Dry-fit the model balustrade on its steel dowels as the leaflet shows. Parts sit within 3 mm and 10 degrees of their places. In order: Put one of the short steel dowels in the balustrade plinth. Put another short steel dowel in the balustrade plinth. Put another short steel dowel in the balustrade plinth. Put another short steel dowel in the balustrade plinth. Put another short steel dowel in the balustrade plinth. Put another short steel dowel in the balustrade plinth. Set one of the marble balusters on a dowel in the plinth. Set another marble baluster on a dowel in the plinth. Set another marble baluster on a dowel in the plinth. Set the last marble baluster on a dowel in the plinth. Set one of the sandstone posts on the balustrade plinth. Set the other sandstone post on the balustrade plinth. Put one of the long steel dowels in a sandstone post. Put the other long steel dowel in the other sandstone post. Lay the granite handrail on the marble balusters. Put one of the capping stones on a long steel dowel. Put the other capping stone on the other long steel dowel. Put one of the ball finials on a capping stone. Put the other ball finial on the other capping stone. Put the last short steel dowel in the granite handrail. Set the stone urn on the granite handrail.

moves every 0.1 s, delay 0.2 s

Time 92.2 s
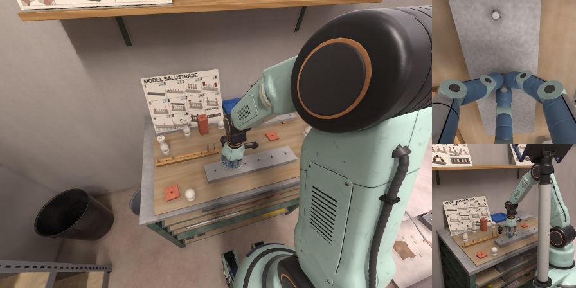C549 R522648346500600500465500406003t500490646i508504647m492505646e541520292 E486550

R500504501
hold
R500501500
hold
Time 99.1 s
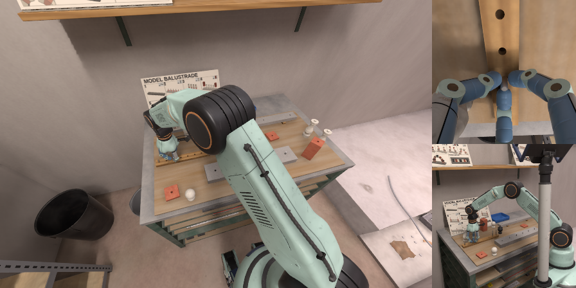C549 R452653360500600500469500405008t500490647i511506647m489507647e505547306 E486550

Rt500500499i500499500m502498500
Rt500504497i495497497m504498497
Rt500507495i491495494m508495494
Rt500508496i490495494m509495494
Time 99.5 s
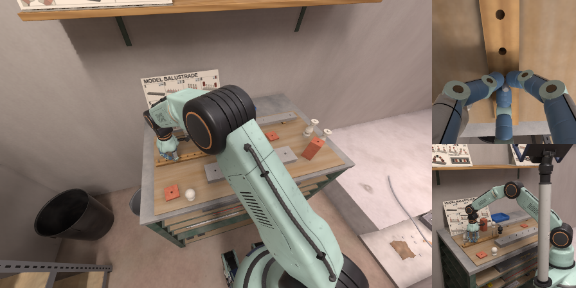C549 R452653360500600500469500405005t500491647i510505647m490505647e505547306 E486550

Rt500506497i493496496m507497496
hold
hold
hold
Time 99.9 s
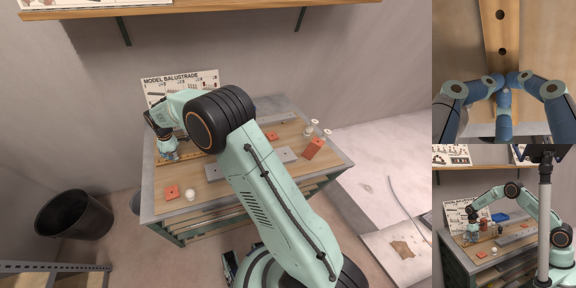C549 R452653360500600500469500405003t500492646i509505646m491505646e505547306 E486550

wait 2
Ri492496496m507496496
Rt500506497
Ri491496495m508496496
hold
Rt500507497
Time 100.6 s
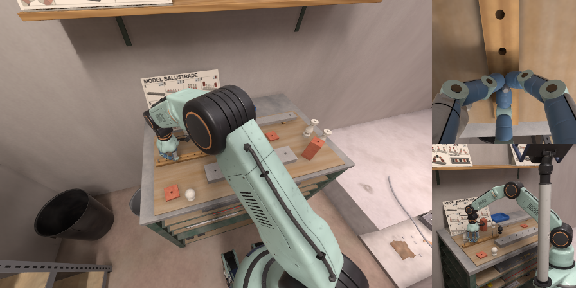C549 R452653360500600500469500405003t500492646i509505646m491505646e505547306 E486550

Rm509495495
Ri491496495
hold
hold
Ri490495495
Ri490495494m510495494
Rt500507496
Ri489495494
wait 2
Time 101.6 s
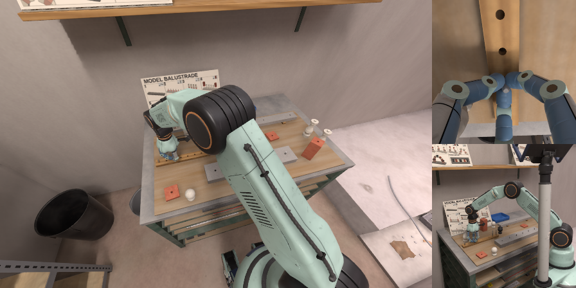C549 R452653360500600500469500405003t500492646i509505646m491505646e505547306 E486550

R500497500
R500493500
R500489499
R500486499
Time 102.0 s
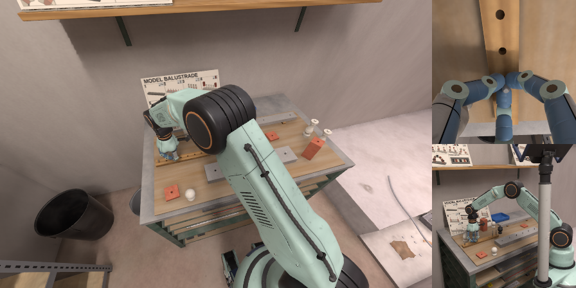C549 R452652360500600500469500405003t500492646i509505646m491505646e506547306 E486550

R500481500
R500477500
R504472498
R511470494500499500500
